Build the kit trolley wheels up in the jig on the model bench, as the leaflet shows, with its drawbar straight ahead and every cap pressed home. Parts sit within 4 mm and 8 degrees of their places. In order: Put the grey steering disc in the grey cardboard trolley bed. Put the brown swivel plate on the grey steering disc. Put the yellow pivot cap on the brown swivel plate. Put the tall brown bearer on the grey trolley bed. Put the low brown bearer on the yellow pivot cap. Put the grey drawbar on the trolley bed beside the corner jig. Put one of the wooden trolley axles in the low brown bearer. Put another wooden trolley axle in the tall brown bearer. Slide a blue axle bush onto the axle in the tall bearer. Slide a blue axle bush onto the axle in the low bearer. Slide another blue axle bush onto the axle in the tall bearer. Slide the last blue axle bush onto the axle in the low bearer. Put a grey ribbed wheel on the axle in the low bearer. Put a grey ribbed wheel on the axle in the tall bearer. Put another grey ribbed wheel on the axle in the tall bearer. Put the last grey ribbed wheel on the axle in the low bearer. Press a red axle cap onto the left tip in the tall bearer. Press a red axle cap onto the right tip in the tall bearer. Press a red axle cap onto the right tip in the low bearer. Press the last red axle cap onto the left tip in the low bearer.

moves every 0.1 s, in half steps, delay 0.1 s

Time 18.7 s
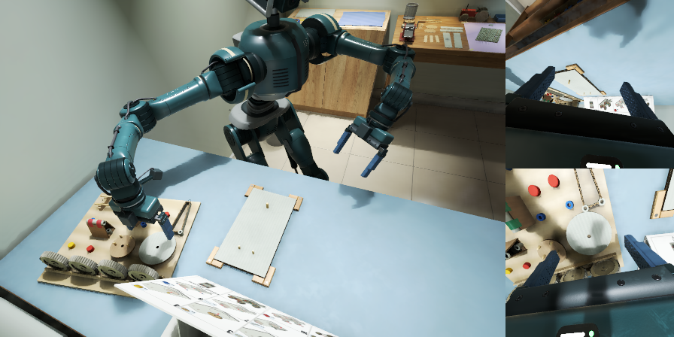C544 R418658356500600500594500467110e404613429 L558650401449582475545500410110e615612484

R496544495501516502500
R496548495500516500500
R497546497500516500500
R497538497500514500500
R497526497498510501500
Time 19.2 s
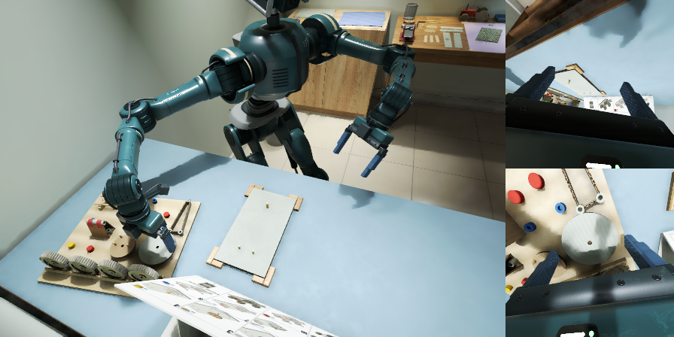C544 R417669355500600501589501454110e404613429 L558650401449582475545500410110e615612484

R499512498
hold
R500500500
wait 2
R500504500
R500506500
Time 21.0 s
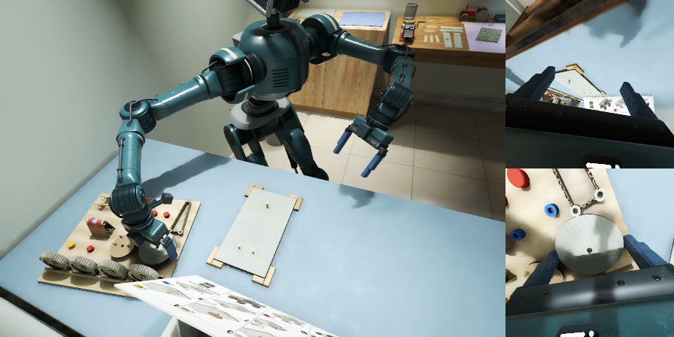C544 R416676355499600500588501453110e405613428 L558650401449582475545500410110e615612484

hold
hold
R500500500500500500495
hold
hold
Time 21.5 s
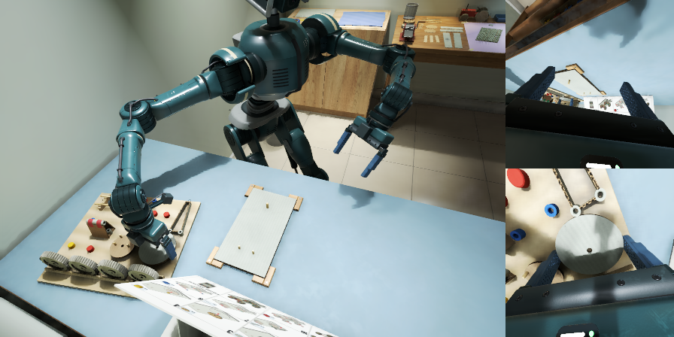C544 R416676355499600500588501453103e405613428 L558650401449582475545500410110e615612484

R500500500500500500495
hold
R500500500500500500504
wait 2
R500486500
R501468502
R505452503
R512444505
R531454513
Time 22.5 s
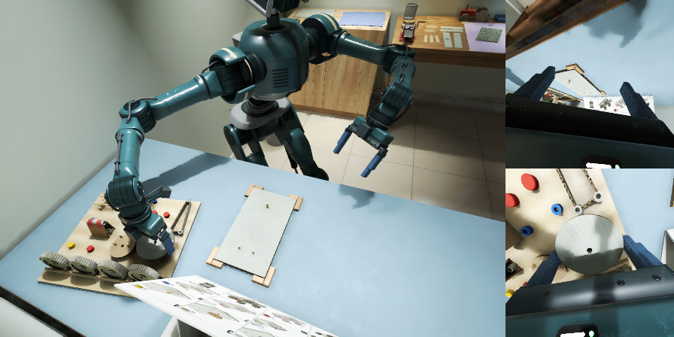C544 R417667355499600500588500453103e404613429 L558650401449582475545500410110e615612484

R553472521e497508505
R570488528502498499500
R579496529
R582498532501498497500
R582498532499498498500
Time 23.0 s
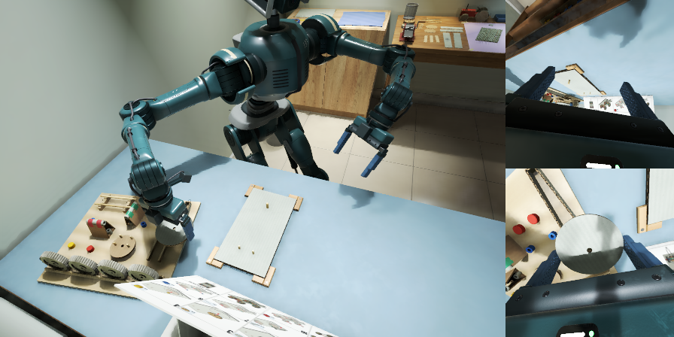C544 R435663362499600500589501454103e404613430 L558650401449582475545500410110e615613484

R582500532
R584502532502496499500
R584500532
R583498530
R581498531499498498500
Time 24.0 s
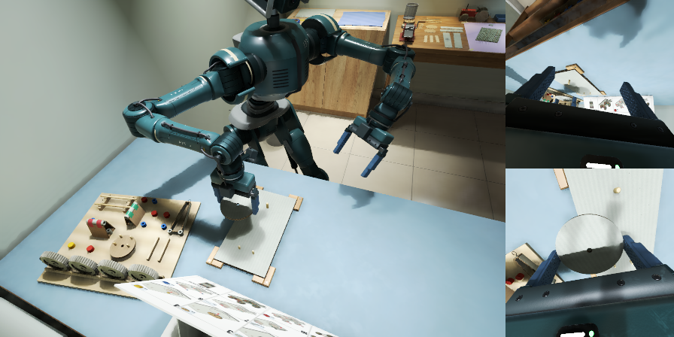C544 R479662380500600501590501457103e414607416 L558650401449582475545500410110e615612484

R577508530499498498500e540474462
R567520527
R550532520
R531544513e525496481
R519540507 Le499506498
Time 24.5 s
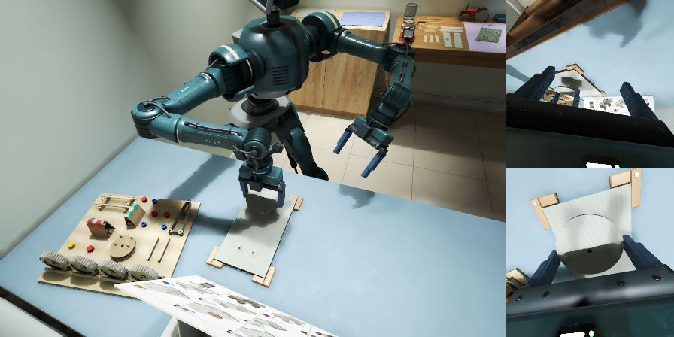C544 R494668386500600501591500458103e423603408 L558650401449582475545500410110e615611484

R509528503e511500494
R503514501
R502502499
hold
hold
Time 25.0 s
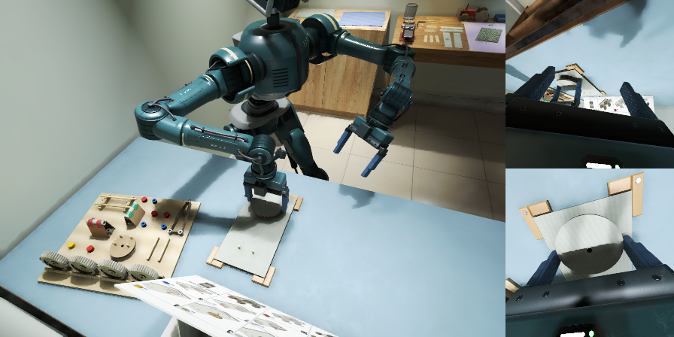C544 R496672386501600500591500458103e425603407 L558650401449582475545500410110e615612484

hold
hold
R497504499
R497506499
R499508498
R499508498
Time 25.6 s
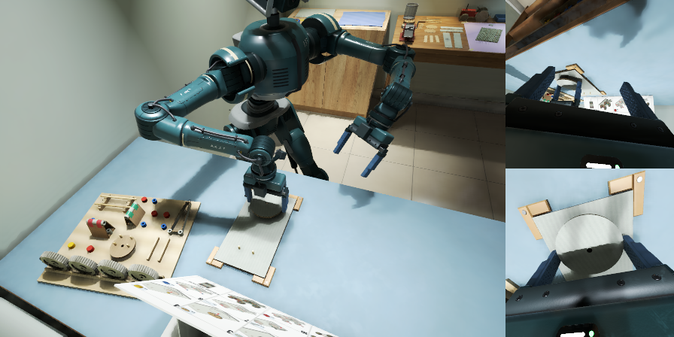C544 R495673386501600501591500458103e425603407 L558650401449582475545500410110e615612484

R500498500
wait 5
R499500498
R499502498
R500504500
R500506500
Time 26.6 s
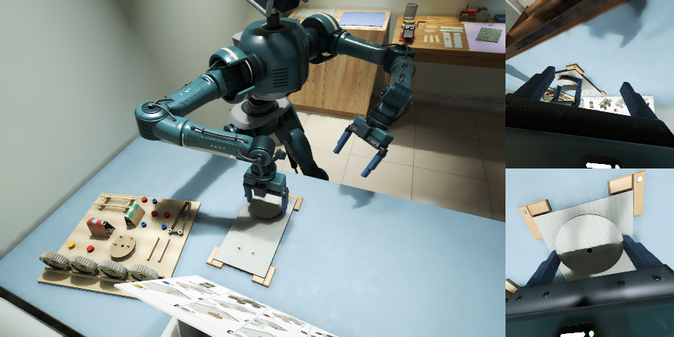C544 R495673386501600500591500458103e425603407 L558650401449582475545500410110e615612484

hold
hold
R499502498
R499504498
hold
R499504498
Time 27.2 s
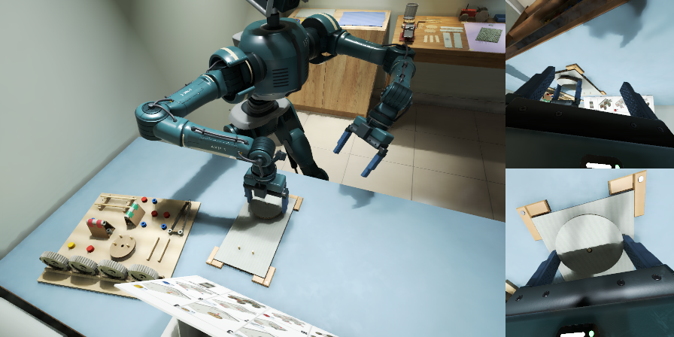C544 R495674386501600501591500458103e425603407 L558650401449582475545500410110e615612484

hold
R499504498
hold
hold
R499504498
hold
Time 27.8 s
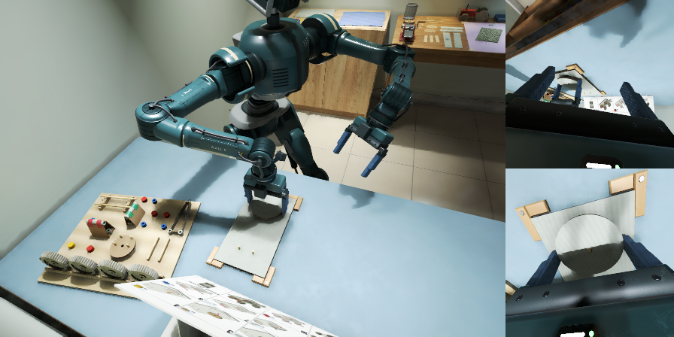C544 R495674386501600501591500458103e425603407 L558650401449582475545500410110e615612484

hold
hold
R499504498
hold
hold
hold
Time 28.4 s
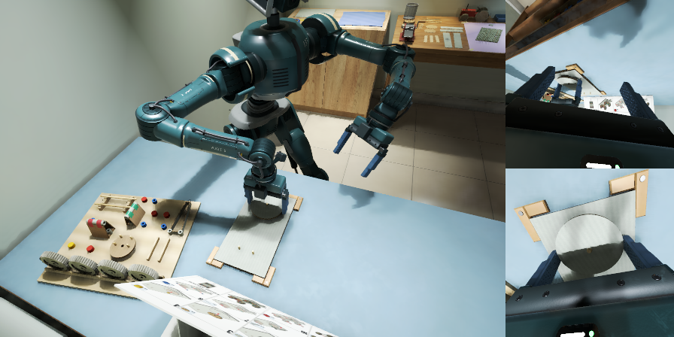C544 R495675386501600501591500458103e425603407 L558650401449582475545500410110e615612484

R499504498
hold
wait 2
R499504498
hold
hold
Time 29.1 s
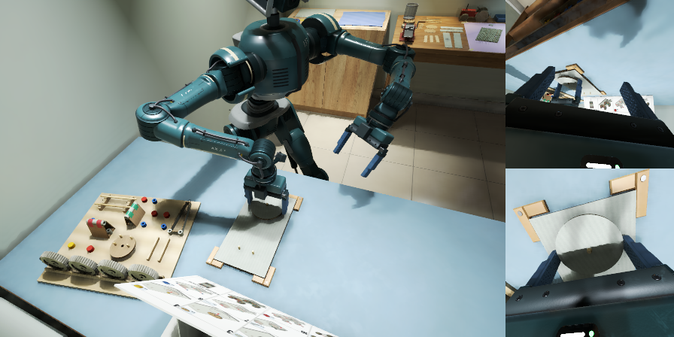C544 R495676386501600501591500458103e425604407 L558650401449582475545500410110e615612484

hold
R499502498
R499504498
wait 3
R499504498
hold
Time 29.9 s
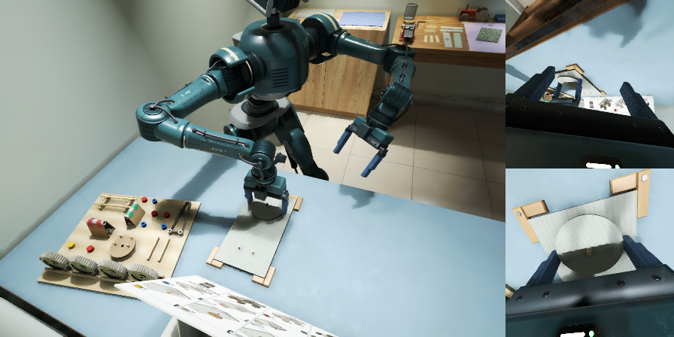C544 R495676386501600501591500458103e425604407 L558650401449582475545500410110e615612484

hold
hold
R499502498
R499504498
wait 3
R500504500
hold
R498506501
hold
hold
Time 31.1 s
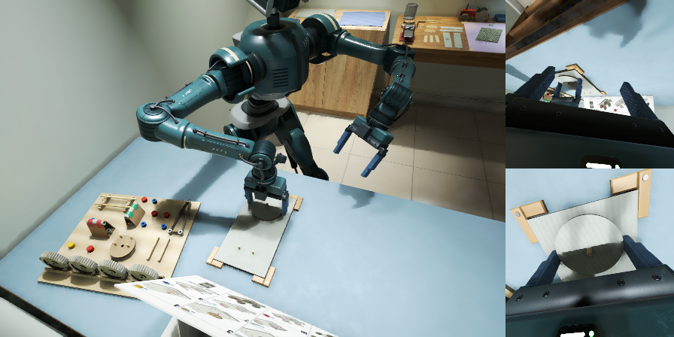C544 R495677386500600500591500458103e426604407 L558650401449582475545500410110e615612484

R498504501
hold
hold
R499504503
R500504500
hold
R499504498
hold
R497504497
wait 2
R496506499
R494504500
R496504499
R496506501
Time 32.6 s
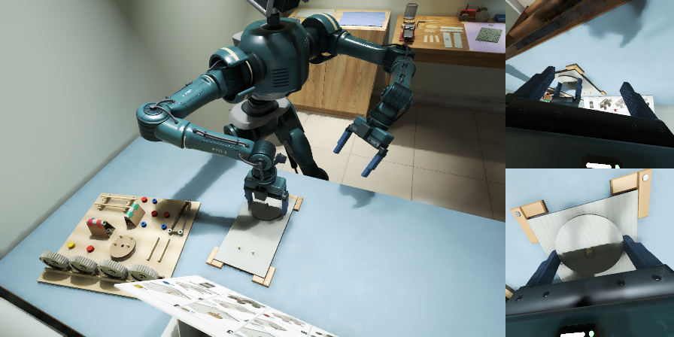C544 R495676386500600501591500458103e425604407 L558650401449582475545500410110e615612484

hold
R499504503
R501504502
hold
R503506501
R504504501
R506504500
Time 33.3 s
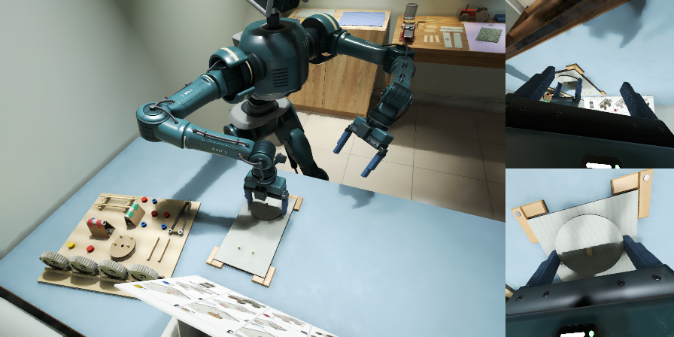C544 R495677386500600500591500458103e426604407 L558650401449582475545500410110e615612484

R504504499
R503504497
R503504495
R500504494
hold
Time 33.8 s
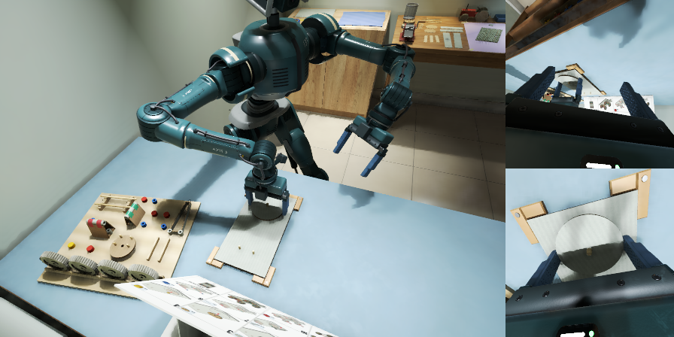C544 R496677386500600501591500458103e426604407 L558650402449582475545500410110e615612484

hold
R499504498
R497504499500502500500
R496504501
R497504503
hold
R499504504500498500500
hold
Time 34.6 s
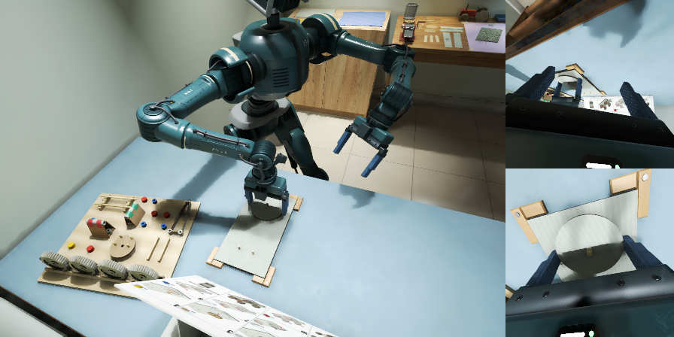C544 R495676386500600500591500458103e426604407 L558650401449582475545500410110e615612484

R499504503500496500500
hold
R496506499
hold
R494504500
R494504500
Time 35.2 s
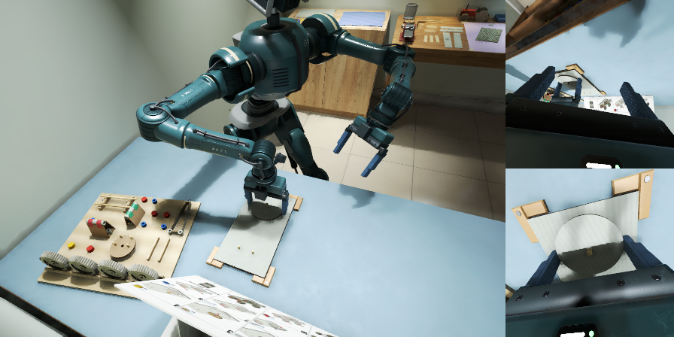C544 R495677386500600500591500459103e425604407 L558650401449582475545500410110e615612484

R492504501
R492506502
hold
R495506504
R497506503
R497506503503502501500
R499504503
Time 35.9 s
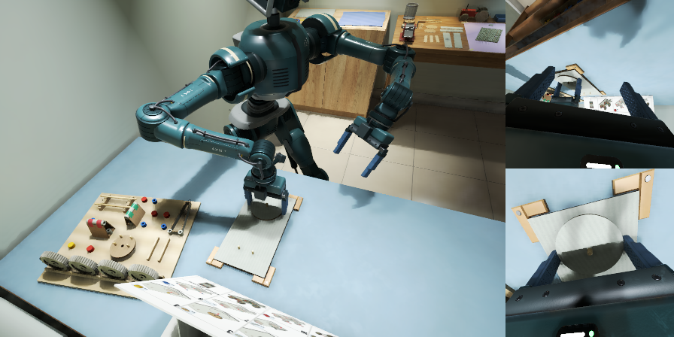C544 R495676386500600500591500460103e425604407 L558650401449582475545500410110e615612484

R501502502
R501498502500498500500
hold
R502502499
R502504499
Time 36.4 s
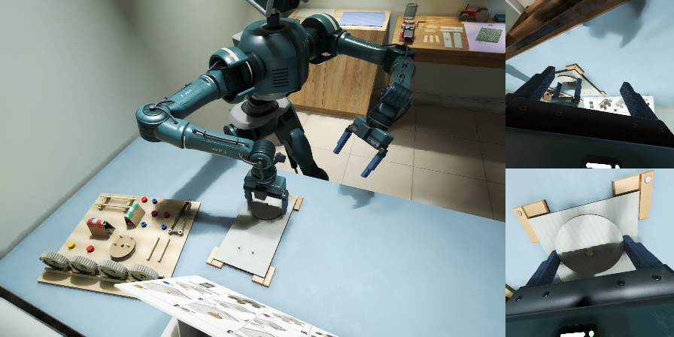C544 R495676386500600500592500460103e425604407 L558650401449582475545500410110e615612484

R500506500
hold
R501504502
hold
R501504504
R502504506
R502504506
R504504505
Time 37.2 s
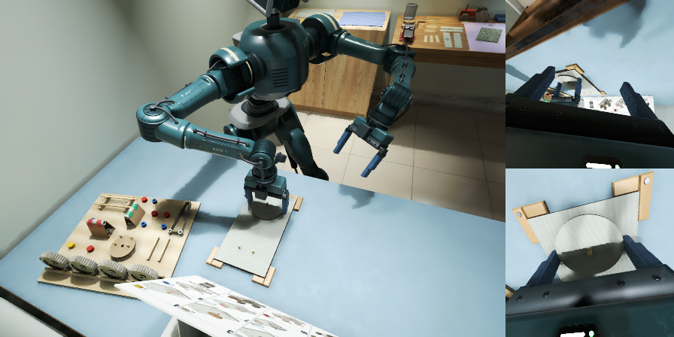C544 R496677387500600500592500460103e426604407 L558650401449582475545500410110e615612484

R506504506
hold
hold
R503504503
R501504502502498499500
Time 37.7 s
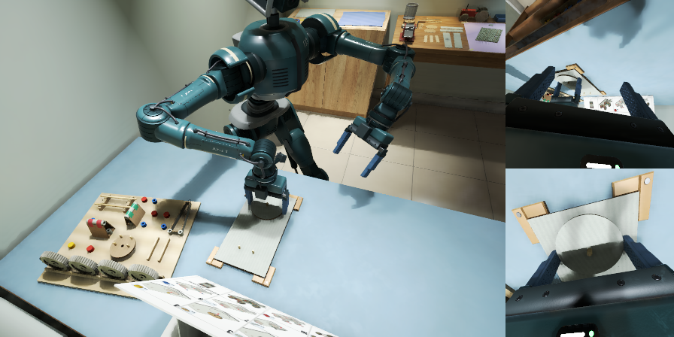C544 R496676387500600500592500460103e426604407 L558650401449582475545500410110e615612484

R501502502
hold
R504500501
R507498502
R509496503
R508498504500500500500
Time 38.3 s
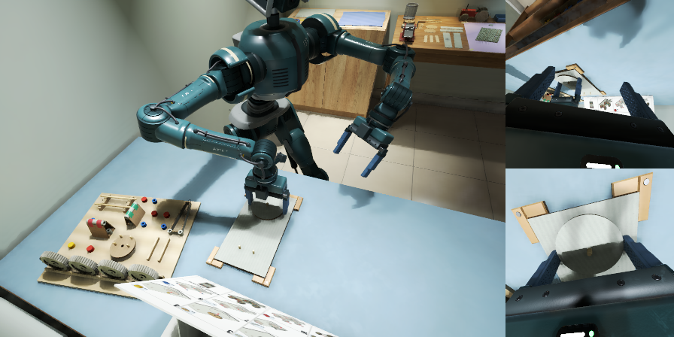C544 R496676387500600500592500460103e426604406 L558650401449582475545500410110e615612484

R507500502
R507502502
R507504502
hold
R503504501
R501504502502498499500
R498502501
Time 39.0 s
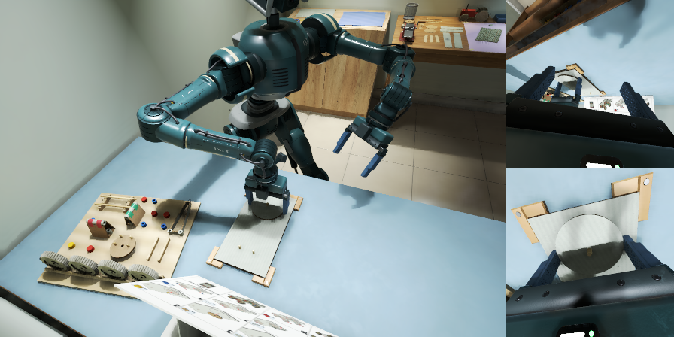C544 R496676386499600500592500460103e426604406 L558650401449582475545500410110e615612484

R496502499500498500500
hold
R496504499
R497504499500502500500
hold
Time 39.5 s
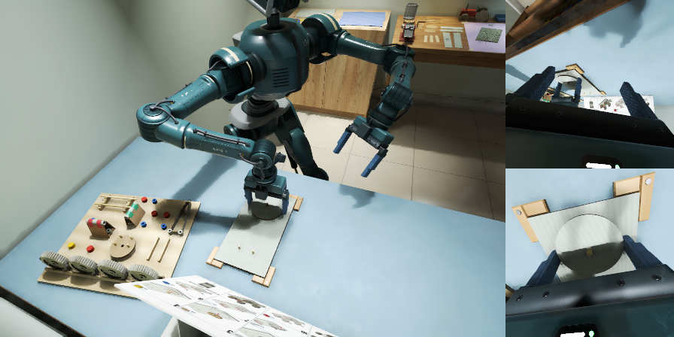C544 R495676386500600500592500461103e425604407 L558650401449582475545500410110e615612484

hold
R499504498
R501504497
R501504496
R500504494
hold
R498504494
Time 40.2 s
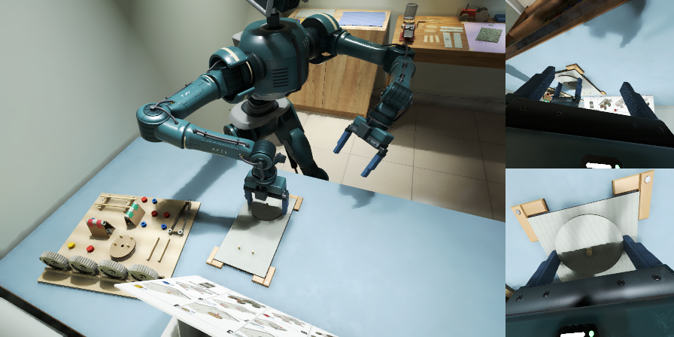C544 R495677386500600500592500461103e425604407 L558650402449582475545500410110e615612484

R498504492
R497504490
R495504491
R495502491
R496498495
R497496497498502501500
R498498501
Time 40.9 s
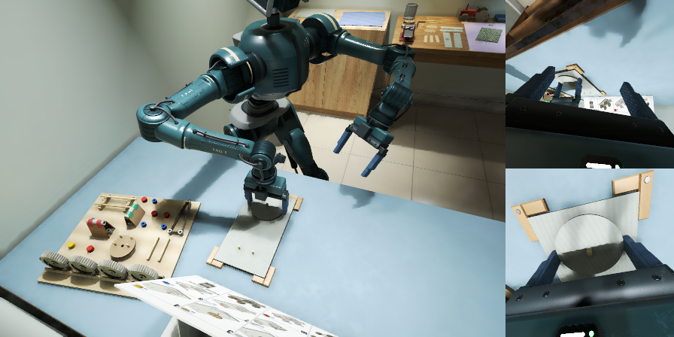C544 R495676386500600501592500461103e425604407 L558650401449582475545500410110e615612484

R498502501
R500506500
R500506500
R500506500
hold
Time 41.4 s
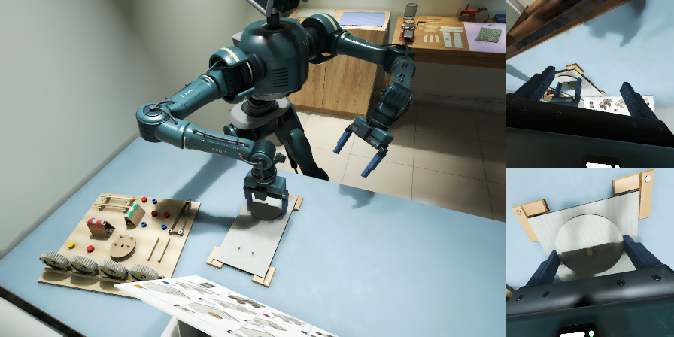C544 R495677386500600500592500460103e425604407 L558650401449582475545500410110e615612484

R500504500
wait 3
R498504501
R496504501
hold
R494504502
R493504504
R494506506
R494506506
hold
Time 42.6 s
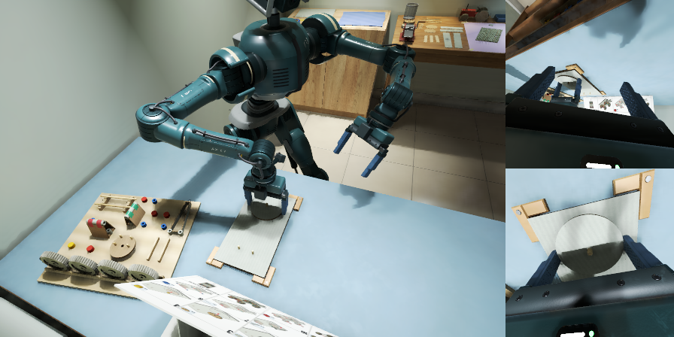C544 R495676386500600499592499460103e425605407 L558650401449582475545500410110e615612484

R497506503
R499506503
R501506502
R502504499
hold
R502504499500498500500
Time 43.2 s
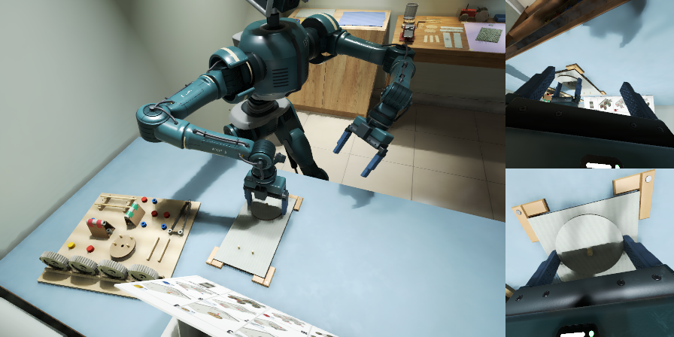C544 R495676386500600500592500461103e425605407 L558650401449582475545500410110e615612484

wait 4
R503504503
R505504503
hold
R504504499
R502504499
R502504499500502500500
R501504497
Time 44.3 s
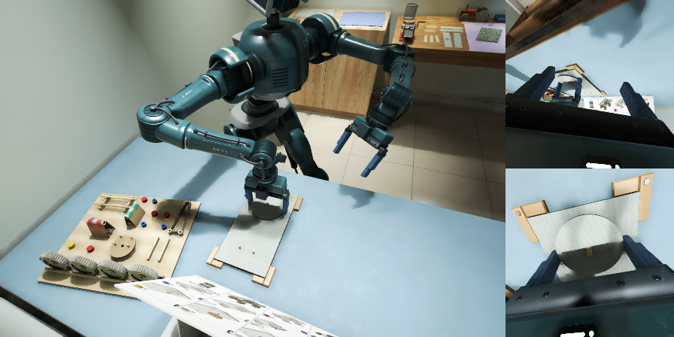C544 R496676386500600500592500461103e426604407 L558650401449582475545500410110e615612484

R501504497500500500500
R501504497500494500500
R501504497500494500500
R499504498500498500500
R499504496500504500500
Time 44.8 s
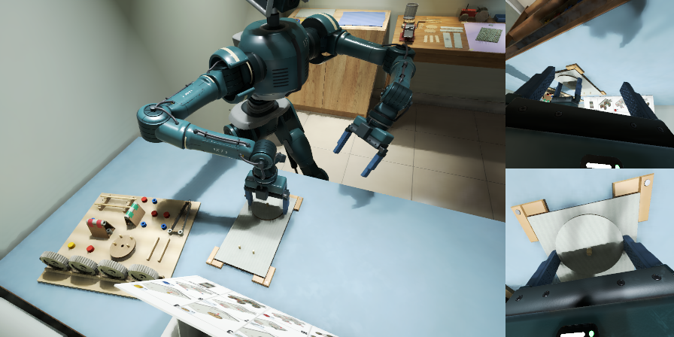C544 R496677386500600500593500462103e426605407 L558650401449582475545500410110e615612484

R499504498500506500500
hold
R499504498500498500500
R498504501500494500500
hold
